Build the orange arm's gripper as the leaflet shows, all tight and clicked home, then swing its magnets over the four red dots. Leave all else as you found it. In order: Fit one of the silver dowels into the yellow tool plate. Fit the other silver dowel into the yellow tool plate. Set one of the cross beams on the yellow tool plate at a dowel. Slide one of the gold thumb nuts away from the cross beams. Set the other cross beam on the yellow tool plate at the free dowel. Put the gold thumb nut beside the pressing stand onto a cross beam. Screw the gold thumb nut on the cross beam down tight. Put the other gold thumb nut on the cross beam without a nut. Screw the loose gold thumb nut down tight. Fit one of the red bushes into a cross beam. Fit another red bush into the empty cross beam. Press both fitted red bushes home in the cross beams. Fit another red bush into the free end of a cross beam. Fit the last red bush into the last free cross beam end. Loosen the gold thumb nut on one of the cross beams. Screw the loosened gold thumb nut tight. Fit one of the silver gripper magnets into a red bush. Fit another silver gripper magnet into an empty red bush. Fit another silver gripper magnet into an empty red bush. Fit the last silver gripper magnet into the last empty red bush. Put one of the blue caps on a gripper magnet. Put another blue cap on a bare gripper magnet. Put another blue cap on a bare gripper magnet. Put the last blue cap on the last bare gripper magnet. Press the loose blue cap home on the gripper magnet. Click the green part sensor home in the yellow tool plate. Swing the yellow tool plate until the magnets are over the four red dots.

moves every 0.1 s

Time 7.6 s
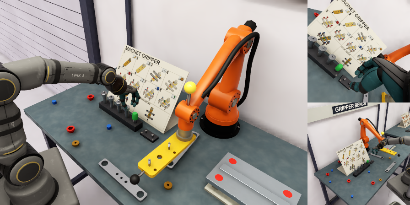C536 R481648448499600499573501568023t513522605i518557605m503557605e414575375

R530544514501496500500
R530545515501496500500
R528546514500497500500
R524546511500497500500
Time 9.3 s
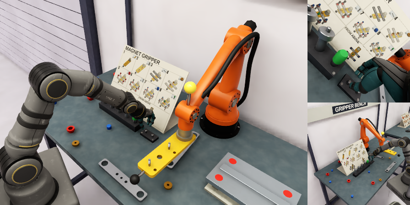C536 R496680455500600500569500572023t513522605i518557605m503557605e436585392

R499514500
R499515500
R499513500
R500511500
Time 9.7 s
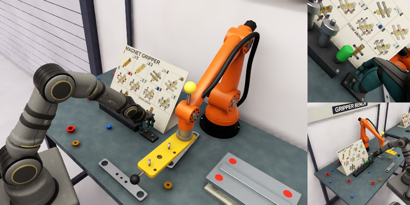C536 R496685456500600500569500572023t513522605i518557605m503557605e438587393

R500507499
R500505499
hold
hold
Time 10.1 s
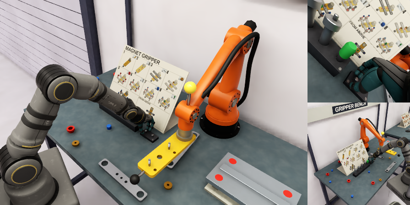C536 R496687455500600500569500572023t513522605i518557605m503557605e439588393

hold
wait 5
Rt500507500i500495500m500495500
hold
Ri500495500m500495500
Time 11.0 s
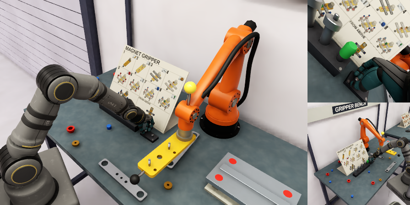C536 R496688456500600500569500572014t513527605i518553605m503553605e439588393

Rt500506500i500495500m500494500
Rt500505500i500495500m500495500
Rt500505500i500495500m500494500
Rt500506500i500494500m500494500
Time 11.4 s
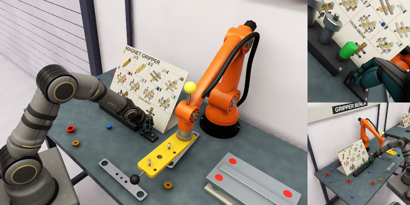C536 R496688456500600500569500572004t513531605i518548606m503548606e439588393

Rt499501499i500495500m500499499
Ri500495500m500500499
R500500499t500510497i500496498m500496498
Rt501518494i499492496m500493497
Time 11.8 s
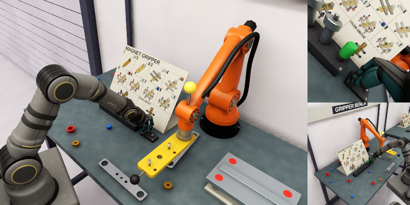C536 R496688455500600500569500572001t513532605i518544606m503548606e439588393

Rt502517494i499494496
Rt501513495i499495497m501492497
Rm501491496
Rt500508497i500496498m501493497
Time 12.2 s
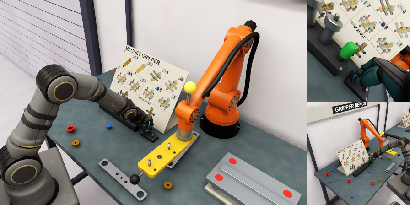C536 R496688455500600500569500572000t514536604i517542604m502549606e439588393

Rt500503499i500499500m500497499
Rt500499500i500501500m500501500
Rt500499500i500502500m500502500
Rt500498500i500503501m500502500
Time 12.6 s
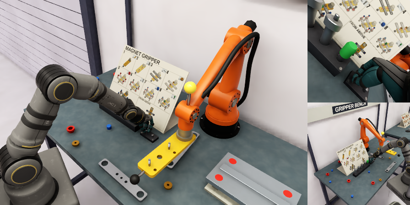C536 R496687455500600500569500572000t514534604i518543604m502550606e439588393

Rt500498500i500504501m500502500
Rt499493500i500507501m500505499
Rt499492500i500511501m501506499
Rt499493500i500510501m501504499
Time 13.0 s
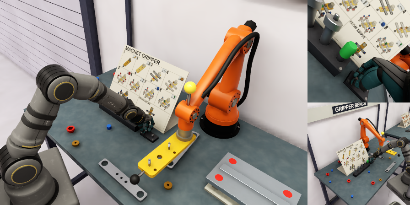C536 R496688455500600500569500572012t514528604i518551605m503555605e439588393

Rt499496500i500505501m501500500
hold
hold
Rm500499500
hold
R501499499
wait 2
R501500499
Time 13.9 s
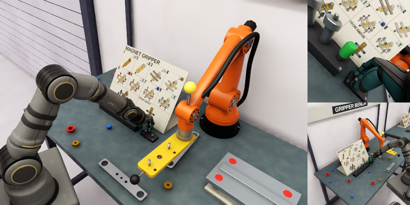C536 R496687455500600500569500572016t513525604i518554606m503554605e439588393

hold
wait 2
Rt500502500i500496500m500497500
Rt500504500i500494500m500494500
Rt500504500
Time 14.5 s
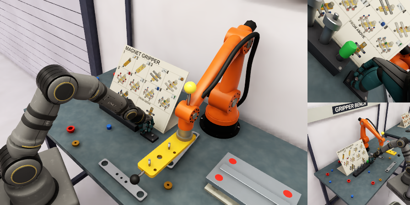C536 R496688455500600500569500572010t513528604i518550606m503551606e440588393

Rt500501499i500498499m500499499
Rt500505499i500495499m500498499
Rt499500500i500499500
Rt500504499i500497499m500497499
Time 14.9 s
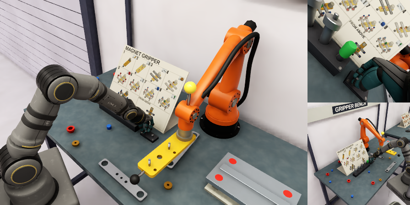C536 R496688455500600500569500572005t513530604i518547605m503548605e440588393

Ri500497499m500498500
Rt501504499
hold
hold
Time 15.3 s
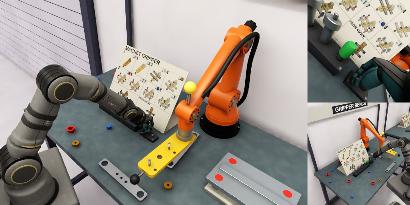C536 R496688455500600500569500572003t513531604i518546605m503548605e440588393

Rm501498499
Rt500503499
hold
hold
R501498500
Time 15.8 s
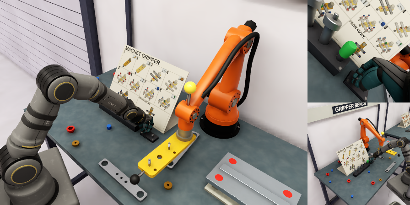C536 R496688455500600500569500572003t513531604i518546605m504548605e440588393

R501496499t500504499m500497499
R501492499i500498499
R500490499
R500488499
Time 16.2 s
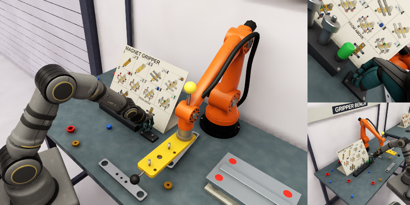C536 R496686455500600500569500572003t513531604i518545605m504547605e439587393

R500488499
R500488499
R500488499
R500489499
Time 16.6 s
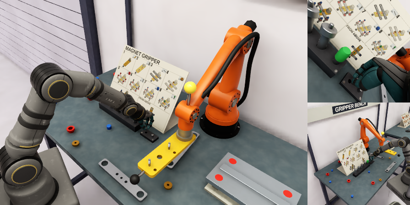C536 R496682455500600500569500572002t513531604i518545604m504547605e437586392

R501490500
R501492500
R501494500
hold
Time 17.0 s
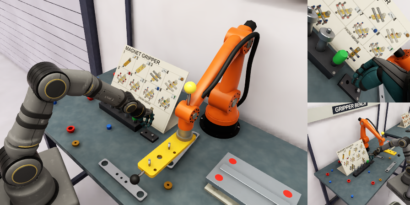C536 R496679455500600500569500572002t513531604i518545604m504547605e435585391

hold
hold
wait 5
R498493499
R496485497i499499500
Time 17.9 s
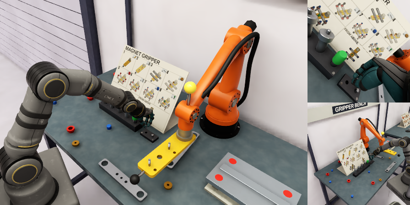C536 R496678455500600500569500572002t513531604i518545604m504547605e435585391

R492473495
R489464493
R488458489t500503499i500499500
R490454484499500500500
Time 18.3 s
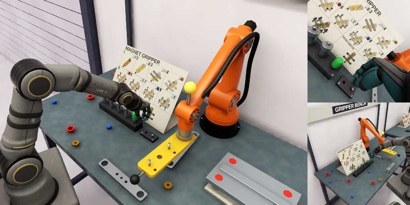C536 R492666452500600500569500572003t513531604i518546605m504547605e428580387

R494456477498500499500
R499457470496500497500t500502500
R502460464495500496500t500501500m500498499
R505462460495500496500i500500499
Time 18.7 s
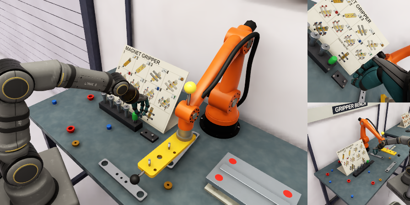C536 R491654444503600497569500573003t513531604i518545605m504547605e419576378

R509466457495500496500t500501500i500501500m500499500
R512470456495500496500
R518477455496500497500
R523484455497500498500t500501499
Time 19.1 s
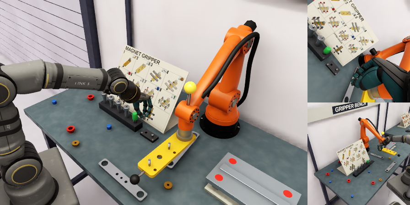C536 R495643430508599492569501573004t513530604i518547605m504548606e413575372

R529491455t500500499i500499500
R533495456
R534496457
R534496459t500504499i500498499m500499499
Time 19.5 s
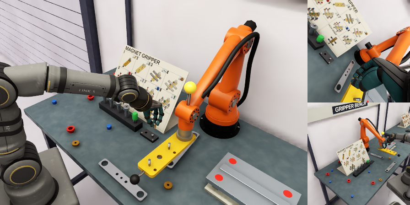C536 R506641413508599490569501573005t513529604i518546605m504547605e415575371

R534496458t500506499i500497499m500498499
R534498459t500507499
R533504464t500507498i499497499m500497499
R530511472t500505498
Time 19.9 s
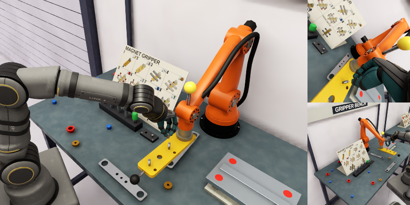C536 R517640400508599490569501573002t514532604i518545605m503547605e422576373

R523520483t499503499
R516525494t499501500i500499500
R508525499t499501500m500498499
R503520501t499501500i501500500
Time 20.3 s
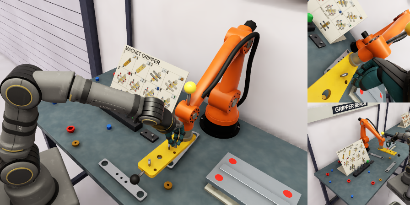C536 R523648398508599490569501573003t513531604i517545605m503547605e429578375

R500512500t499501500
Ri500501500
Rt500501500m500499500
R500500500
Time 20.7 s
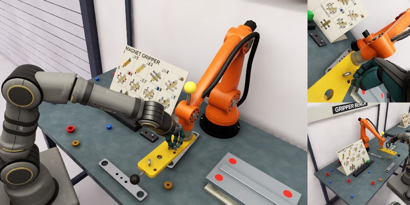C536 R522650398509599490569501572004t513530605i518546605m503547605e429579375

Rt500501500
hold
hold
R501501500500500501500t500500499
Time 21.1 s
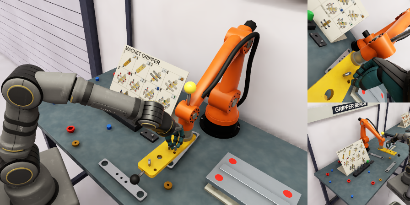C536 R522650398509599490569501572004t513530605i518546605m503547606e429579375

R501502499
R501504499501500502500
R501505499501500503500
R501506499502500504500t499502500i500499500
